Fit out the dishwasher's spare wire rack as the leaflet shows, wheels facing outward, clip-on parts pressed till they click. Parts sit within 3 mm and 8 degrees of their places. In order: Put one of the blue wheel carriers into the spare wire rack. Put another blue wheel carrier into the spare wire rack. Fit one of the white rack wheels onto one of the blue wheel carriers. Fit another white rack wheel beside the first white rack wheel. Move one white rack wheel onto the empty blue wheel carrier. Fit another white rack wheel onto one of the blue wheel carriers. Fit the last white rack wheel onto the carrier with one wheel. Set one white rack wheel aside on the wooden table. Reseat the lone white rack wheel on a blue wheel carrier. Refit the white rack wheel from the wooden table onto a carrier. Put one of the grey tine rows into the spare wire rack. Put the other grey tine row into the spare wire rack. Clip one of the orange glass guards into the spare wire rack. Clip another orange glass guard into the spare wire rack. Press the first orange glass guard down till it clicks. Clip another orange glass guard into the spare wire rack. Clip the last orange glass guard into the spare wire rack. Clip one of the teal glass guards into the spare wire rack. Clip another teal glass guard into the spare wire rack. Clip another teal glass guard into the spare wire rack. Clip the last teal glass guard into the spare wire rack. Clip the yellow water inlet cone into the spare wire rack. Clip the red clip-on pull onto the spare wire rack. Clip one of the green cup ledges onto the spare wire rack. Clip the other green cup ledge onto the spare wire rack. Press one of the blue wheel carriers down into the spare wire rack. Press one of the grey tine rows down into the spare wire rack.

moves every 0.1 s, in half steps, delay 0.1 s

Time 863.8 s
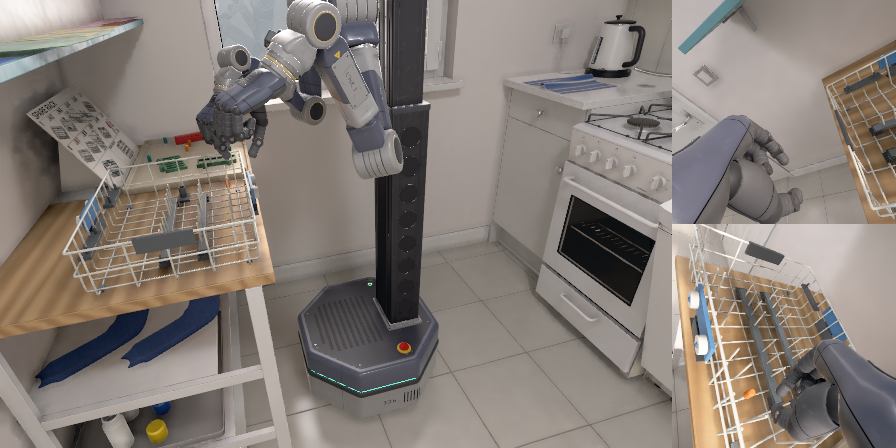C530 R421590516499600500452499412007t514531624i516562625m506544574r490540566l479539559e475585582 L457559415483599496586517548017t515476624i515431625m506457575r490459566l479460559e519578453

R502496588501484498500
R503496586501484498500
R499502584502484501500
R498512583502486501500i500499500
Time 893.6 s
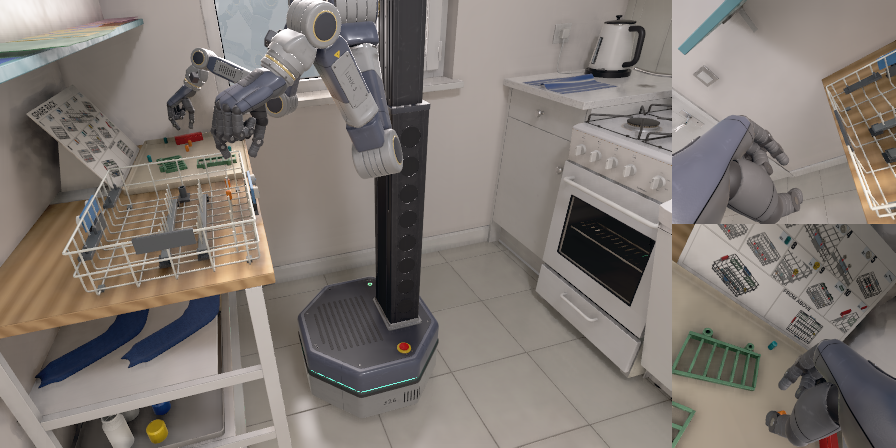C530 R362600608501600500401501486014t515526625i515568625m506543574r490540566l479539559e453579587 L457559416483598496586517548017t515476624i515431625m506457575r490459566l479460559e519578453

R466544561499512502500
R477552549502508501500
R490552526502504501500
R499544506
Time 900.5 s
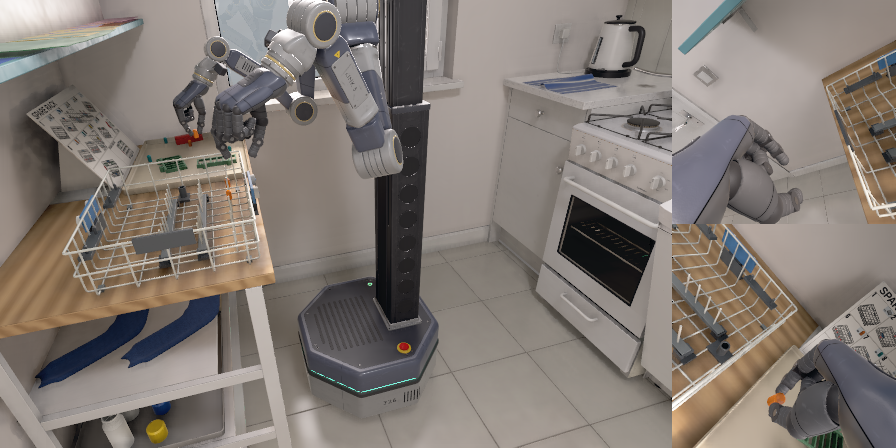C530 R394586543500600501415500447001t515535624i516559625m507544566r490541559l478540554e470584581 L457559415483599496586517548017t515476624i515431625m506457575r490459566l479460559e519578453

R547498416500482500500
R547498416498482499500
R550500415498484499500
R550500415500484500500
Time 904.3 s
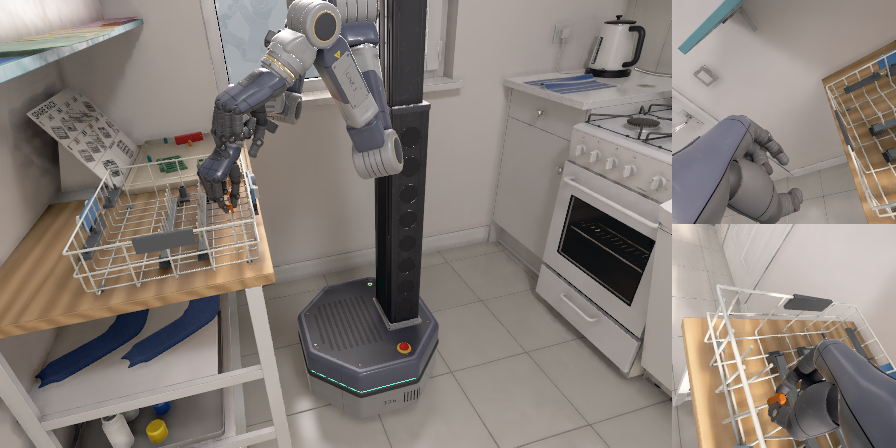C530 R434606459500600500448500415001t516535624i516559626m507544568r490541560l479540555e460576556 L457559415483599496586517548017t515476624i515431625m506457575r490459566l479460559e519578453

R503508504
R501506503
R501504503
R501502503
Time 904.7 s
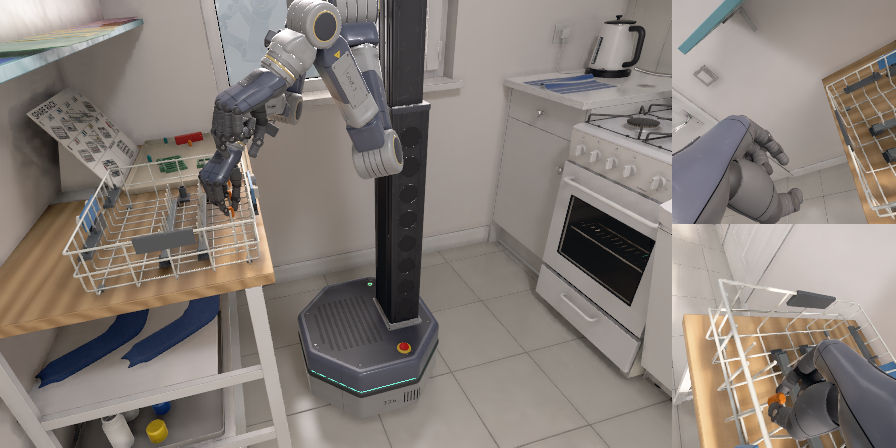C530 R434608459500600500448500415001t516535624i516559626m507544568r490541560l479540555e460576557 L457559415483599496586517548017t515476624i515431625m506457575r490459566l479460559e519578453

hold
hold
hold
R502502501t499505499i501495498
R502506501
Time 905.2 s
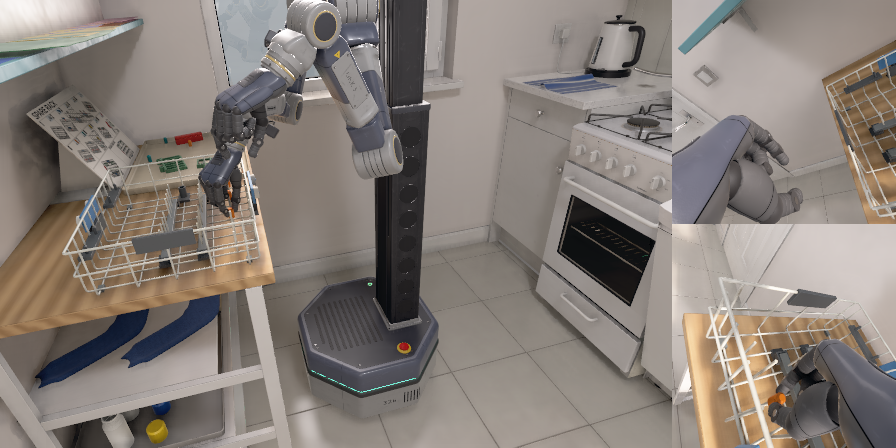C530 R434609459500600500448500415001t516535624i516559626m507544568r490541560l479540555e460576557 L457559415483599496586517548017t515476624i515431625m506457575r490459566l479460559e519578453

R501506503m500500499r500501499l500500499
R501506503
hold
R501502503
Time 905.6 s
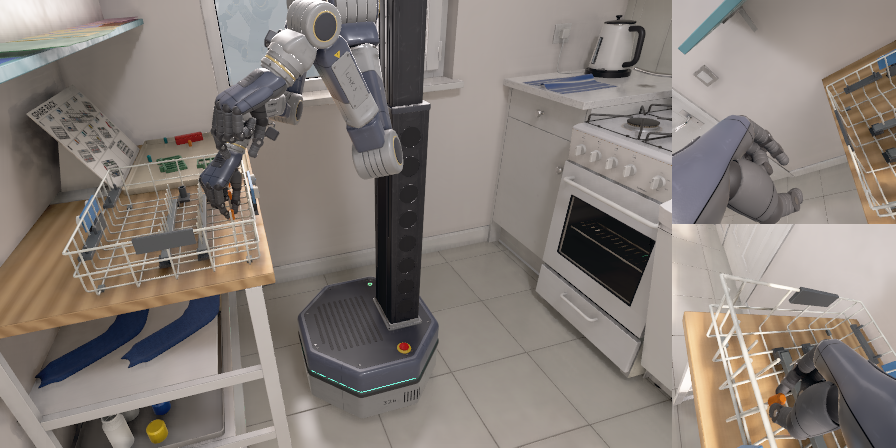C530 R434610459500600500448500415001t514535624i516558625m507544567r490542560l478540554e460576557 L457559415483599496586517548017t515476624i515431625m506457575r490459566l479460559e519578453

R501506503
R501512503t501506499m500500499
R501514503t502507498i501495499r500500499
R501514503t502508498i501494499m500500498l500501499
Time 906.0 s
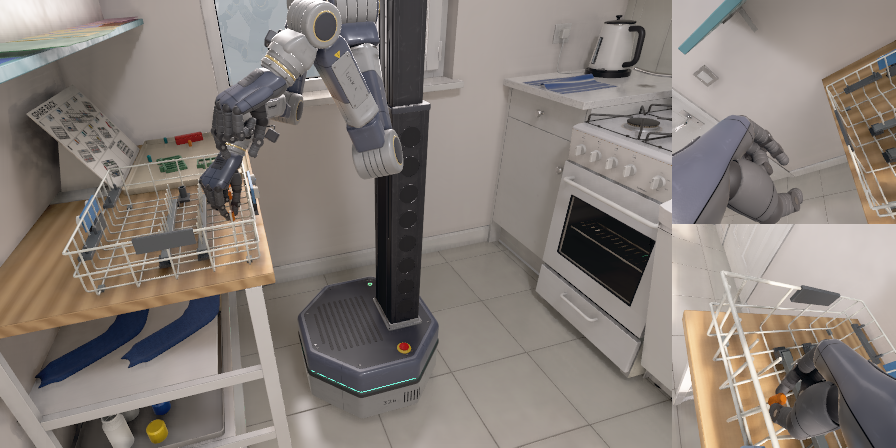C530 R434611459500600500448500415001t514535624i516557625m507544567r490542559l478540554e460577557 L457559415483598496586517548017t515476624i515431625m506457575r490459566l479460559e519578453

Rt502510497i501493498m500501498r499501498l500501498
R501508503t502511497i501491497m500501498
Rt501512496i501490496m500501498r500501498
Rt502513495i502490496l500500499
Rt502512496i502491497
R501502503t501511497i501492498
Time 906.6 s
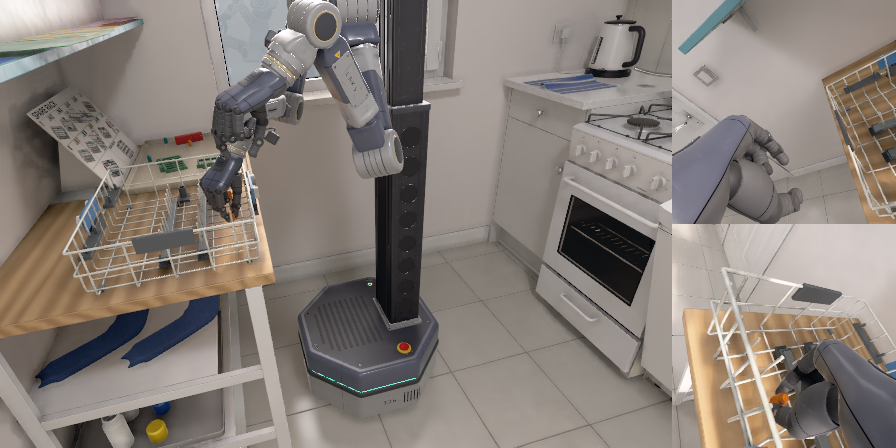C530 R433613459500600500448500415001t515535624i516557625m507545563r490543557l478541551e460577557 L457559415483598496586517548017t515476624i515431625m506457575r490459566l479460559e519578453

R503496504t501510498i500493498
R503494504t501509498
R502492501t501508498i501493498
R502490501
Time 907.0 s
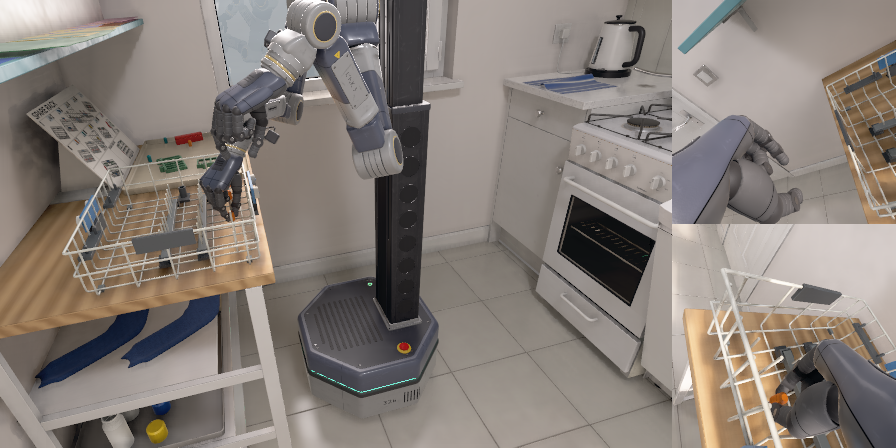C530 R434612459500600500448500415001t515535624i516558625m507545563r490543556l478541551e460577557 L457559415483599496586517548017t515476624i515431625m506457575r490459566l479460559e519578453

R502488501i501494498
R502488501
Rt501507498l501500500
hold
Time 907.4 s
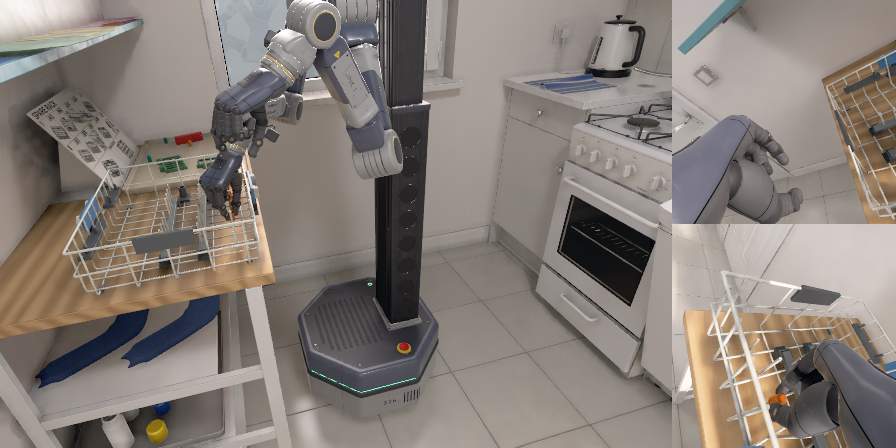C530 R434611459500600500448500415001t515535625i516558625m507545563r490543556l478541551e460577557 L457559415483599496586517548017t515476624i515431625m506457575r490459566l479460559e519578453

hold
R500496504t501509497i501492497m500499501r500500501l500500501
R498494504t502514495i502487495
R498498504t502515495i502486495r499500500
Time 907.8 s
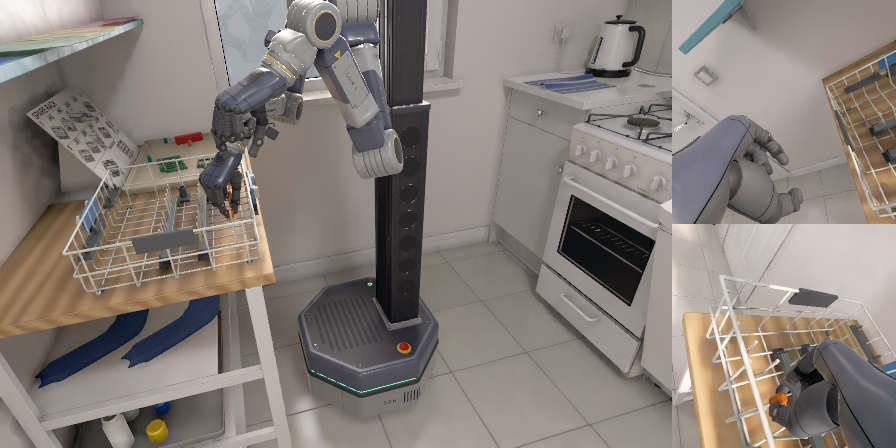C530 R434610459500600500448500415001t515536624i516558625m507545564r490543557l478541552e460576557 L457559415483599496586517548017t515476624i515431625m506457575r490459566l479460559e519578453

R501504503t502515495i502485495m500501499l500500499
R501508503r500500499
R503512504r500500499
R501514503
